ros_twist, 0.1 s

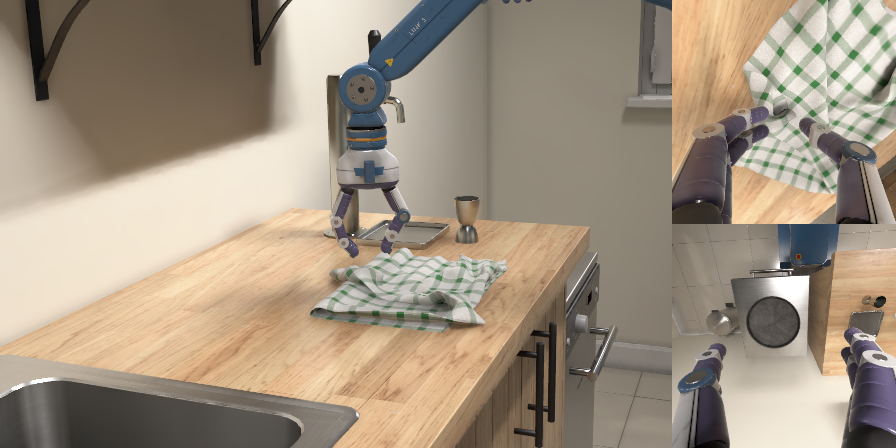R 532 -234 1334, 0 0 -100, 0 100 0, 126, tips 0 -75 146, 12 74 147, -12 74 147. L 596 454 981, 1 -1 -100, -89 -46 0, 33, tips 0 26 145, 12 -25 147, -12 -24 147. Camera 76 1709 1340, 40 -88 -23, -91 -41 -4

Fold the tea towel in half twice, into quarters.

right_twist: {linear: {x: 0.000, y: 0.000, z: 0.000}, angular: {x: 0.00, y: 0.00, z: 0.00}}
right_gripper: {position: 0.126}
right_thumb: {thumb_x: 0.000, thumb_y: 0.000, thumb_z: 0.000}
right_index: {index_x: 0.000, index_y: 0.000, index_z: 0.000}
right_middle: {middle_x: 0.000, middle_y: 0.000, middle_z: 0.000}
left_twist: {linear: {x: -0.012, y: 0.016, z: -0.012}, angular: {x: 0.00, y: -0.02, z: -0.64}}
left_gripper: {position: 0.026}
left_thumb: {thumb_x: 0.000, thumb_y: -0.021, thumb_z: -0.006}
left_index: {index_x: 0.000, index_y: 0.021, index_z: -0.001}
left_middle: {middle_x: 0.000, middle_y: 0.019, middle_z: 0.000}
